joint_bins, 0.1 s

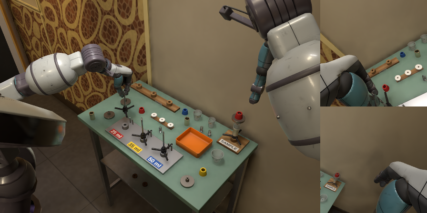R joints 114 37 -47 107 67 -115 55, 679 -143 544, 0 0 -100, 100 0 0, 119, tips 21 -13 152, 30 130 154, 6 130 155. L joints 41 71 -10 115 55 -76 37, 655 498 185, 0 1 -100, -98 -18 0, 0, tips 21 -45 153, 25 -66 155, 9 -55 80. Torso joints 482. Base. Camera 120 -386 934, 50 59 -63, 75 -66 -2

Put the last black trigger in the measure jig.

128 128 128 128 128 128 128 255 128 128 128 128 128 128 128 128 128 121 130 131 134 127 130 133 0 128 128 128 128 128 128 128 128 128 128 128 128 128
